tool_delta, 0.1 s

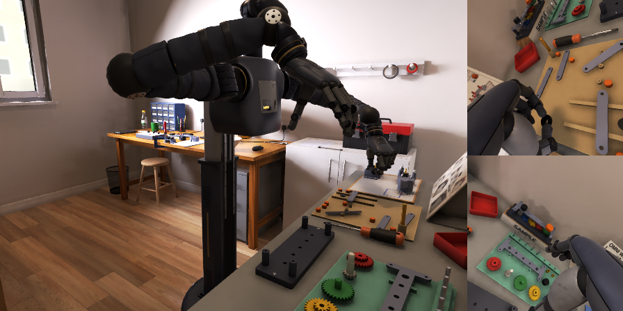R 171 74 574, 0 100 0, 81 0 -59, 96, tips 15 -12 123, 21 106 124, 4 106 125, -13 107 122, -28 104 102. L 492 291 964, 1 100 -4, -7 4 100, 5, tips 18 -32 107, 18 -59 108, 7 -44 65, -10 -42 57, -22 -41 52. Base. Camera 388, 0 22 97, 100 0 0

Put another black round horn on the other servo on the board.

R500500500500500500500t500500500 L466554494499500500495t500497498i501505498m500500500r500500500l501501501
